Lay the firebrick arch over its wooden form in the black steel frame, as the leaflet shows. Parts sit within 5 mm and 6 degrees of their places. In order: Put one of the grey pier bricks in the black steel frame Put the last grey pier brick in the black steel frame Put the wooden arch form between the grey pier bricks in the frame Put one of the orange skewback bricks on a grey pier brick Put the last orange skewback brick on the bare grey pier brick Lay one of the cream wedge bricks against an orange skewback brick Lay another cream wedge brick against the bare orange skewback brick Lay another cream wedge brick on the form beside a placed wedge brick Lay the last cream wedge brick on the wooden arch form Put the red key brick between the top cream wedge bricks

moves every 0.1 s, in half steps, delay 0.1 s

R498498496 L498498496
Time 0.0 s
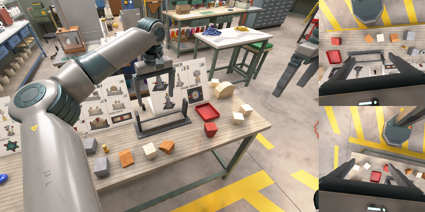C542 R620586360500600500408500460128e682516301 L494600368500600500408500460128e438552307

B503497500
B509488500
B518477500
B526466500
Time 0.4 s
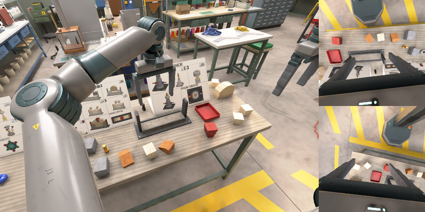C542 R622585364500600500408500460128e685516307 L496599372500600500408501460128e440552312

B533458500
B537453500
B538451500
B536453500
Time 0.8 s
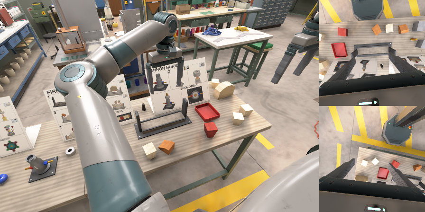C542 R633587384500600499408500460128e693516322 L507600392500600500408500460128e449552327

B532458500
B526466500
R496494492 B519475500
B510487500
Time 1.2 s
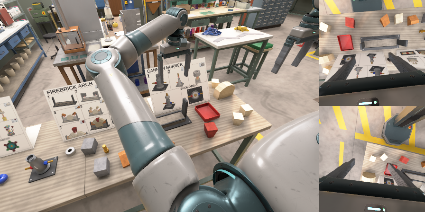C542 R644587403500600499408499460128e705516344 L518600411500600500408500460128e461552349

hold
hold
hold
hold
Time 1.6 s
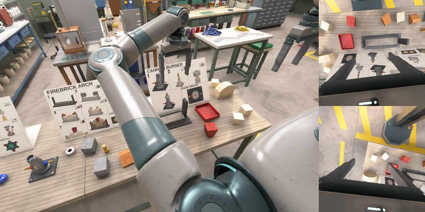C542 R643586403500600500408500460128e706516345 L517599411500600500408500460128e461552350

hold
hold
hold
hold
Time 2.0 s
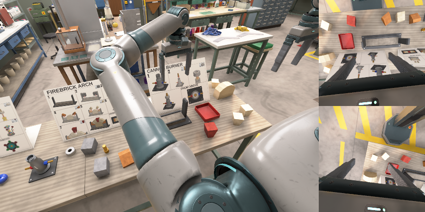C542 R644587404500600499408499460128e706516345 L518600412500600500408500460128e462552351

L498496494
hold
hold
hold
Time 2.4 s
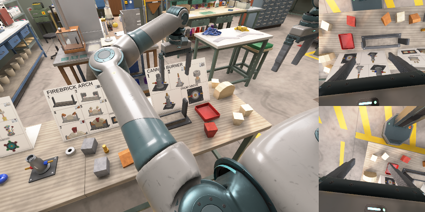C542 R644586404500600500408500460128e706516345 L518600412500600500408500460128e462552351

hold
R514512486500506500460 L484504482500500500460e484492488
R532528474500514500460 L466514466500500500460e462486472
R558552462500526500471 L440526444500502500460e432496453
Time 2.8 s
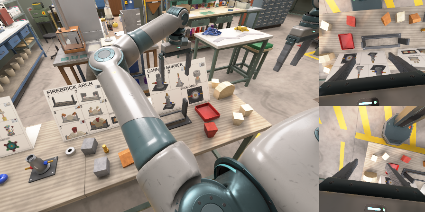C542 R645587403500600499408500461092e706516345 L517600411500600500408500460113e461551350

R578572453500536500500 L423538425500504500482e410514439
R590590447500542500500e561566430 L409546413e397530429
R594600445500544498500e551550420 L403552407500506500500e397538419
R592610451500546498500e535530424 L401554405e401540413
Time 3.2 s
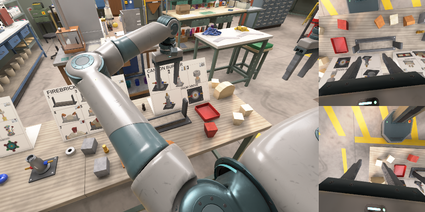C542 R659601396499600500402499482078e718528333 L504607398500600500407500462080e444553338

R586616461500546498500e522518438 L401554405498506500500
R574622477500546498500 L401556407498506500500
R560624494500544498500 L401558407498506500500
R538624516500542498500 L401558409498506500500
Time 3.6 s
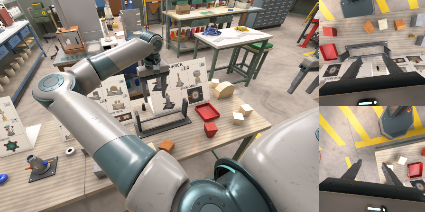C542 R672620392499600500400499508078e721531325 L488616384500600500406500465080e429560323

R516620536500540498500 L399558409500506500500
R492618556500540498500 L399558409500506500500
R471612574500542498500 L399558407
R453602590500544498500 L401558407498504500500e445536376
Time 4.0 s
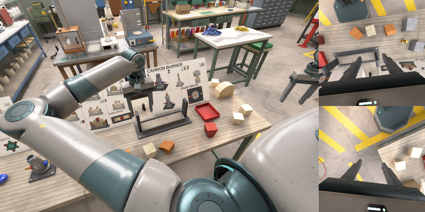C542 R673637398499600499404500527078e722537333 L474625372500600501405500468080e420566309

R441588602502546498500 L403556407498506500500e455532378
R435564606502544500500 L409554411e463528382
R433540601502542500500 L415550415500506500500
R429516601502540500500 L417548417
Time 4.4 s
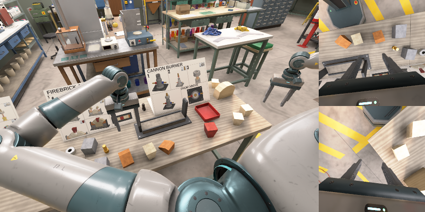C542 R663652416500600499414500552078e721569356 L457635356500600500404500471080e410572285

R423494601502542500500 L413550415500504500500
R415472605502542498500 L407552413500504500500
R407450605502544498500 L403556411500506500500
R401438603502544498500 L403558409
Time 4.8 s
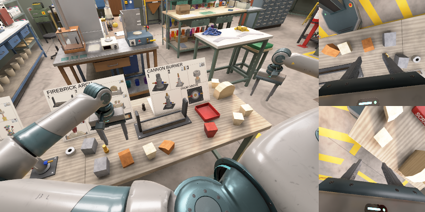C542 R651650432499600499429500570078e708600372 L443643343500600500404501474080e408577265

R397436599502546498500e371538623 L407560409500506502500
R391442597502546498500e379494615 L419556417
R389452595502546498500e387464605 L438546438500504502500
R385468591502540498500e393452593 L458534458
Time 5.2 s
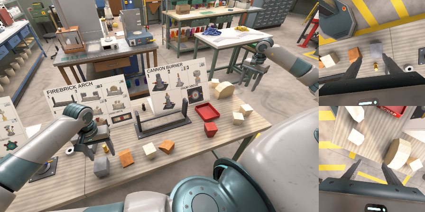C542 R636643446500600499446501584078e693605386 L430652331500600500403500476080e408579250

R385486587502528500500e397446583
R397500573502516500500e414446565
R422508553e436456546
R452510532e462470526
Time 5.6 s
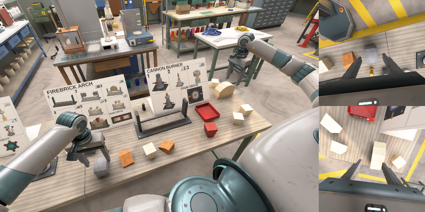C542 R618641459500600498460502592078e677597400 L426655328500600500403500477080e409579244

Re484480512
hold
hold
hold
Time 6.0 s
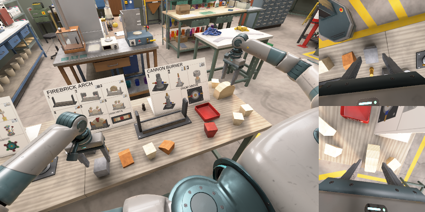C542 R614642462500600499460501592078e672593404 L426655328500600500403500477080e409579244

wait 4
R502496496 L502496496
hold
hold
hold
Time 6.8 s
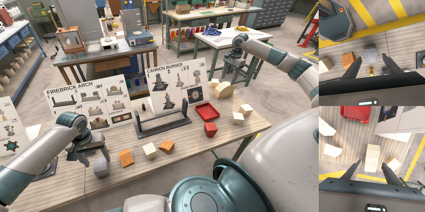C542 R614642462500600500460500592078e673593403 L426655327500600500403500477080e409579244

hold
L502512498
L502528498498500498500
L502544498
L502552498
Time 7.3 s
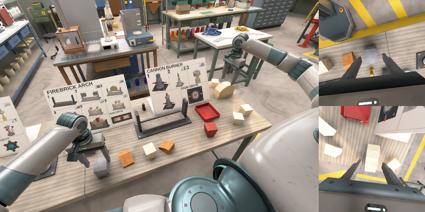C542 R614642462500600500460500592078e673593403 L427657327500600500403500477080e409580245

L502550498
L502542498
L502528498
L502514498
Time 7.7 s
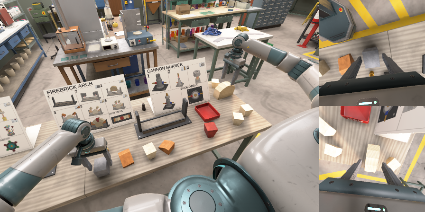C542 R614642462500600500460500592078e673593403 L427664327501600499403500477080e409582246

L500506498
hold
hold
L502498498502500500460
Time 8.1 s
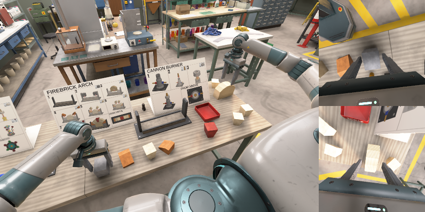C542 R614642462500600500460500592078e673593403 L427667327501600499403501477080e409582246

L502498498500500500460
R502498498 L502498498500500500460
L502498498500500500490
L502498498500500500490
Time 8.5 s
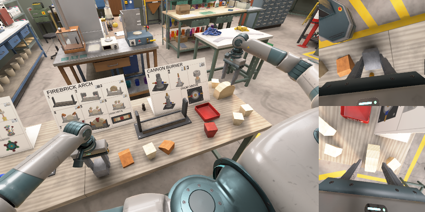C542 R614642462500600500460500592078e673593403 L427667327501600500403500477056e409582246

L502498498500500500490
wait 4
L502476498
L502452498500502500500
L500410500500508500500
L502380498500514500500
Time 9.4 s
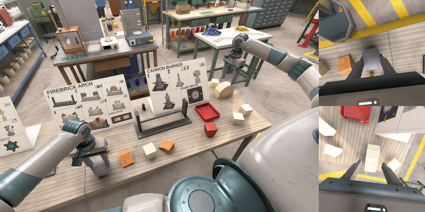C542 R614642462500600500460500592078e673593403 L427663327501600499403500477056e409582245

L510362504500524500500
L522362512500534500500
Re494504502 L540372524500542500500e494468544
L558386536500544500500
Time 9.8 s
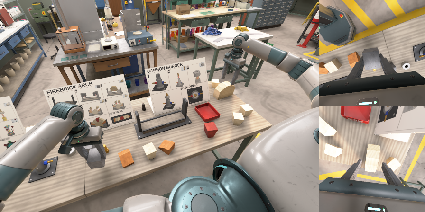C542 R614642462500600500460500592078e673593403 L429640329501600500400501494046e409577246

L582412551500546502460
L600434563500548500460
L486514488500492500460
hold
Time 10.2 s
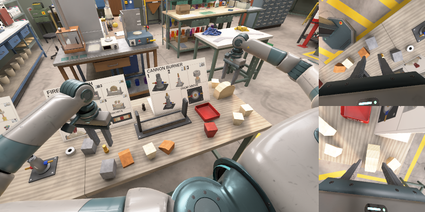C542 R614642462500600499460500592078e673593403 L440629337500600500401500515046e408573259

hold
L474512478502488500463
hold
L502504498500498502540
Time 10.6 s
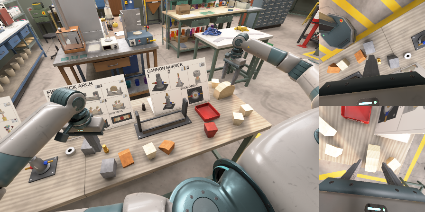C542 R614642462500600500460500592078e673593403 L432634331501600500400501502000e408575250

L506520490500498500540
L510544478500494500540
L512578468500484500535
L514600466500476502500
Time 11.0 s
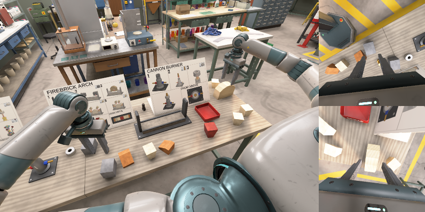C542 R614642462500600499460500592078e673593403 L433638330501600500400501500064e408576248

L512598474500476502500
L510578480500480502500
L506544490
L504520494
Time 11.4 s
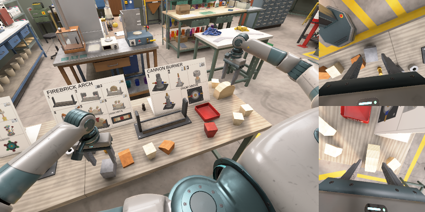C542 R614642462500600500460500592078e673593403 L435653326500600500401500488074e409580245

hold
hold
hold
L504514500
L504530500502500498500
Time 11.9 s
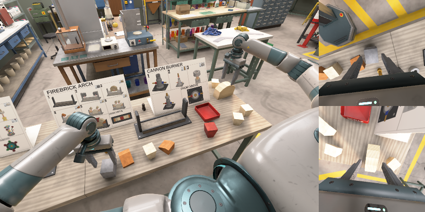C542 R614642462500600500460500592078e673593403 L435655325499600500401499487074e409581245

L506546500
L502552500e500508514
L504550500500500500500
L502544500
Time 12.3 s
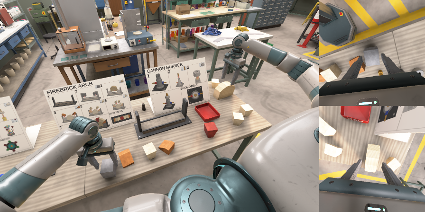C542 R614642462500600500460500592078e673593403 L436661326500600500401500487074e409582245

L502530498
hold
hold
L500500498
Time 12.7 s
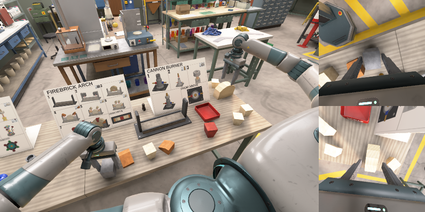C542 R614642462500600500460500592078e673593403 L436667326500600500401500487074e409583246

hold
L500498498500500500460
L500498500500500500460
L502498500500500500460
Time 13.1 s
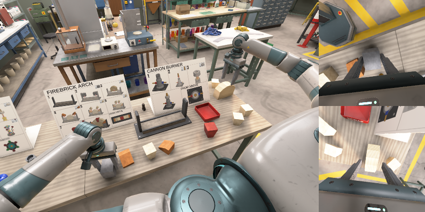C542 R614642462500600500460500592078e673593403 L436667326500600500401500487056e409583246

L502500500500500500490
L502500500500500500490
L502500498500500500490
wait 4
L502478498
L502454498
L500416500
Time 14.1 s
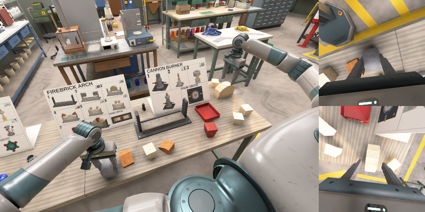C542 R614642462500600500460500592078e673593403 L436667326500600500401500487056e409583246

L502386500500502500500
L508364504500512500500
L520358512500524500500
L536368526500534500500
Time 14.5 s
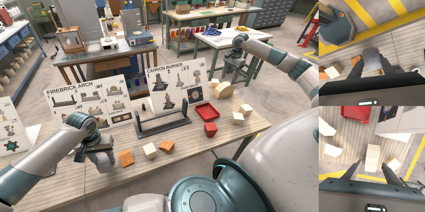C542 R614642462500600500460500592078e673593403 L436652326500600500401500488056e409579245

L552384538500540500500e493468572
L572408555500544500500e493470598
L587428567500546500500e497472622
L601450577500548500500e503478640
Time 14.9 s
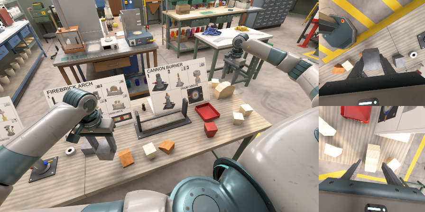C542 R614642462500600500460500592078e673593403 L443633331501600500400501508056e408575254

L607462585500548500500e511482652
L607472593500548500500e521480658
L603476601502548500500
L595478607502548500500
